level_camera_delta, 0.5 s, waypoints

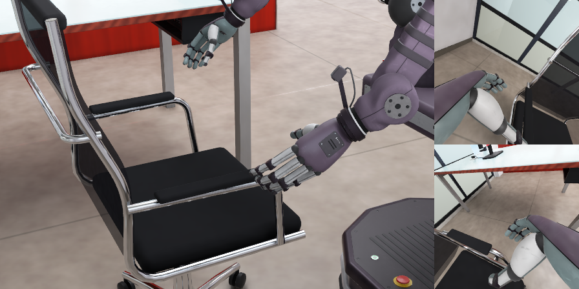R -75 607 1845, -46 73 -51, -51 26 82, 89, tips 15 -9 140, 21 95 141, 4 96 140, -12 96 136, -27 98 121. L 99 580 1183, -58 52 63, 60 -25 76, 114, tips 15 24 137, 21 -109 141, 4 -109 141, -13 -110 136, -28 -111 118. Camera 1343, -1 43 90, 100 3 0

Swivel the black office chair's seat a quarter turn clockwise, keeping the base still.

R398542459536512495492t500503500i500496500m500495500r500495500l500495500 L500500500500500500500
